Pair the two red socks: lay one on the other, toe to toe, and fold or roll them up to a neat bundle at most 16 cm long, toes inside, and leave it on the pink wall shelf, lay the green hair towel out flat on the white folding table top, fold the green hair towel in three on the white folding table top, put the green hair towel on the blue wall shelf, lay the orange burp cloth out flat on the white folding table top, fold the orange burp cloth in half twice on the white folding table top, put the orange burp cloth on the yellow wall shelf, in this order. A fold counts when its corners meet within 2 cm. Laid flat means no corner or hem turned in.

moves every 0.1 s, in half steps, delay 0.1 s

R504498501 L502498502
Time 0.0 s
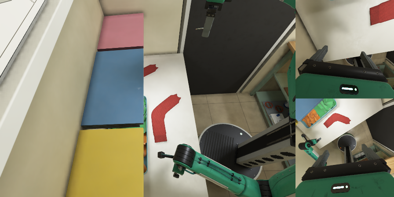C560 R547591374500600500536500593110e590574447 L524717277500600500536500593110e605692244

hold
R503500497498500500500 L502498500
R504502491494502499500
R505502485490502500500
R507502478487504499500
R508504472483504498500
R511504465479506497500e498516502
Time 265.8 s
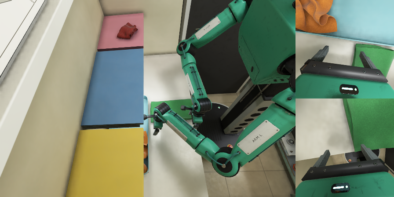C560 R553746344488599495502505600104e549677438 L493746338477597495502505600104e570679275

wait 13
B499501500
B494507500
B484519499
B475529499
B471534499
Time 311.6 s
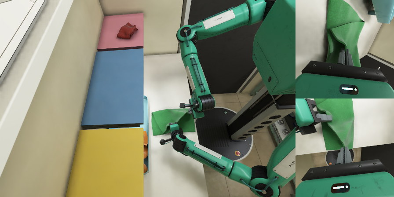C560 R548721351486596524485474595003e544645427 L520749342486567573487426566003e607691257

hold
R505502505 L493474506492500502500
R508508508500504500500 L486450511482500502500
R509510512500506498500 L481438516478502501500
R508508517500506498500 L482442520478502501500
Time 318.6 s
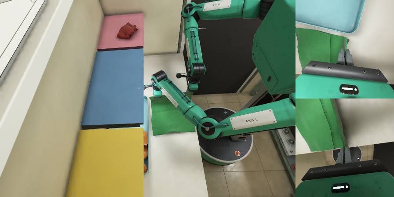C560 R551728390491599494498505600003e557647482 L496731385487599503495496600004e560672309

hold
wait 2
L500498498500500502490
R505498497 L499496496
R506490490506500499500 L500488490504500501500
R506482480512500497500 L500478480510500500500
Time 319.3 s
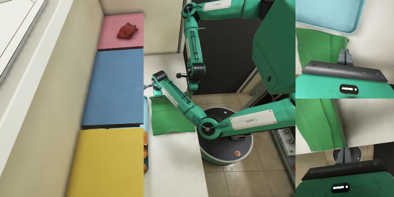C560 R551728390491599495498505600003e557647482 L496731385486599503495496600003e560672309

R505472466514500499500 L500468463512498499500
R505466456514500499500 L499462451514498499500e503496438
R505466448516500498500 L500464445515500501500
R503474442516500498500 L499470439515500501500
R505488431518500500500 L501484430516500500500
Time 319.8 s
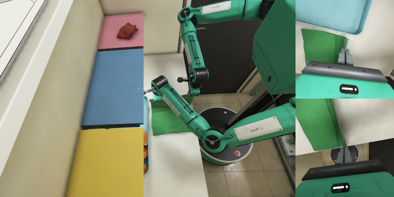C560 R551721380491599507498493600003e550645468 L496723375487598514494485599003e561673296

R503498423518500500500e470506386 L501496422518500500500
R504504417520500500500 L504504417521500502500
R505510419520500500500 L502506418521500502500
R507516429518500500500 L502512428519500502500
R505522441515500501500 L503520440516500500500
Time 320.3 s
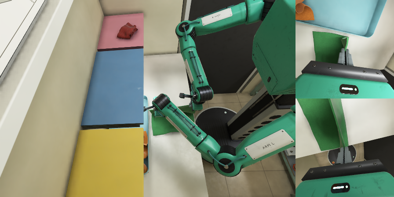C560 R551722360491597524498476597003e544647440 L497723355486594530495469595003e570676276

R506530452514500499500 L501528451516500500500
R503536456514500499500e515516419 L501536457517500502500
R503542460515500501500 L501542459517498502500
R504546462515500501500 L502544461517498502500
R504552464515500501500 L502548463516500500500
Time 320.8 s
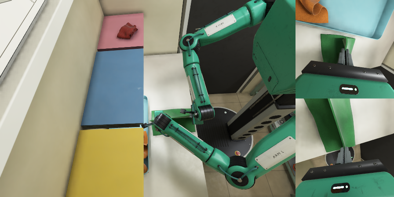C560 R551731348490593536499464593003e547652418 L497732343485589543495456589003e580680265

R504556464514500499500 L500552465516500500500
R503556469514500499500 L501554469517500502500
R505554474515500501500 L503550475517500502500
R507544484511498502500 L500540484513500501500
R507534492508498500500 L500532492510500500500
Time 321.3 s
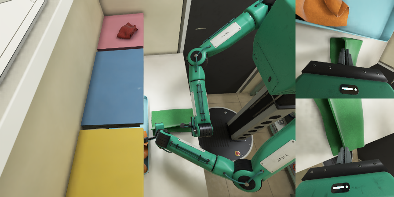C560 R551745339490587548499452588003e556660400 L497746334485581556495443582003e588685263

R503526497506500499500e520510469 L499526496509498502500
R504520499504500499500 L502522498507498503500
R504510499 L502512500
R504504501502500500500
hold
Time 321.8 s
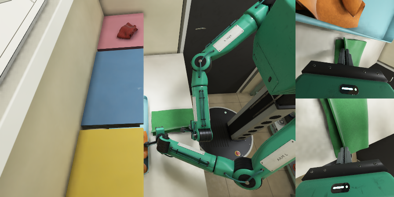C560 R552751338490585551498449586003e561662394 L497752333484578560495438579003e590687265

hold
hold
R503506497494502499500 L500500500500502500500
R502512491485502499500 L500504500498502498500
R502514491484500500500 L500506500
R503512493484500500500 L500504500496502499500
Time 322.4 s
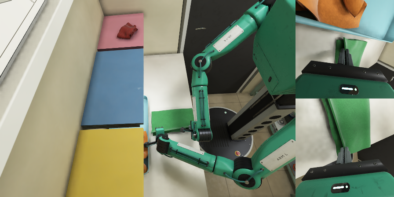C560 R551752337490587548499452588003e561663395 L497753332485578560496439579003e590687265

R503510495484500500500 L502502500
R503506497484500500500 L502500502498502498500
L502500502498500498500
R504500501494500499514 L500498502498500498514
R504496501496502499509 L501494504498500500509e489494498
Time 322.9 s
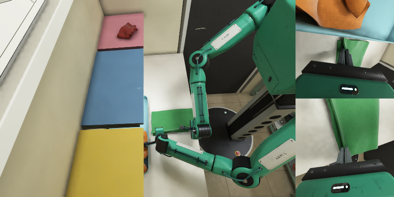C560 R551754336490593536498463593003e559664400 L497754332487580558496441580003e588687266

R503494503496502499511 L501492504494500501515
R499490506496500499500 L503488503492500500500
R499488506494500499508 L503484505492500500515
R501484504492500500500 L503482503487500499500
R502482500492500500509 L504480501483500498509
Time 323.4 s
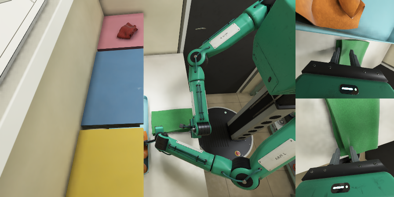C560 R551753336491594532499467595032e557664404 L497753333487583554496445583033e587685265

R502478498492500500500e487486513 L505476497479500498500
R503474495491500498509 L507474492479502498508
R501468496489500498500 L508472490479502497500
R501468494489500498500 L506472490481500498500
R502480498 L505480495487500499500
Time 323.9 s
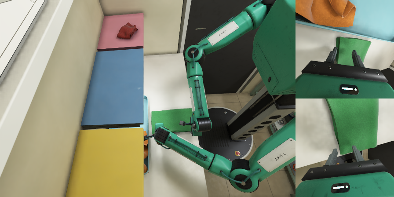C560 R552747335492597525498475597050e554661409 L498747331489591539495460591050e583681263

R502492500
hold
hold
hold
hold
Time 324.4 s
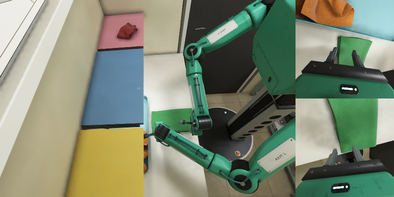C560 R551745334493597522498478597050e553660410 L498745330490593534495465594050e582680262

L503498505
L501498506
hold
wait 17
R501508504498500500503 L503508503494500499503
R502518508498500500497 L501518506487498499500
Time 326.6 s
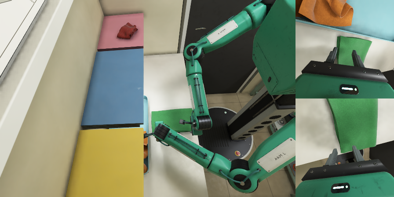C560 R551745334493597522498478597050e553660410 L498745331490593534495465593050e582680262

R502524510496498501500 L500524510485498497495
R502524510 L500522508485496497493
R502524508496498499500 L501522506485496497500
R501522506 L503522503485498499500
R501524504 L501524504
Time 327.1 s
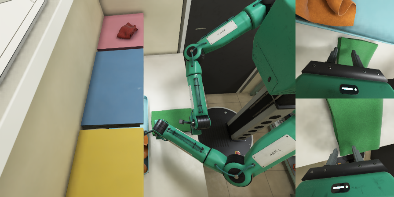C560 R551751336493598520497480598047e554663412 L498751332491597523492476597046e579681268

R503526503498500500503 L501524506496500501500
R503524503e507506494 L503522503
R501516504500500500496 L503516503
R502506502
R503502503500500500492 L502502502500500500494
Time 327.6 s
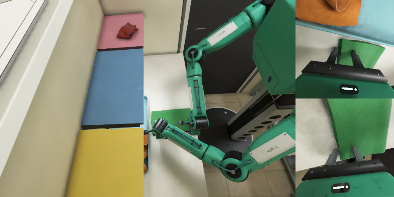C560 R551757337493598519497481598049e556665411 L498757333491598519492480598046e578682271

R501500504496500501500 L503500503498500500500
R501500506494500501493 L501500506496500499490
R502500508494500501500 L502500508494500499500
R502502510494500499495 L502500508494500499495
R500502510 L504500507
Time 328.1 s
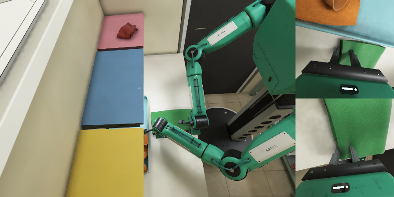C560 R551757337492598516497484599034e556665413 L498757333492598516492483598034e577682273

R500500510500500500494 L504500507500500500494
R500500508504500501500 L502500510504500501500
R502500508506500501494 L502500510506500501494
R502500510510500500500 L502500510510500500500
R503502512516500500493 L502500510516500500494
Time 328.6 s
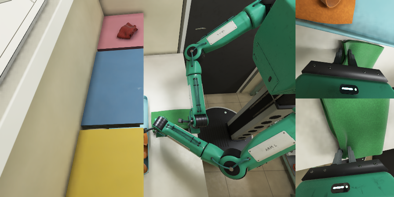C560 R551757339492598517497482598019e555665415 L498757335491598518492482598019e577682273

R500502510521500502500 L502502508521500502500
R502502508521500502500 L503502505521500502500
R501502506515500501500
R501502506 L503500503504500501500
hold
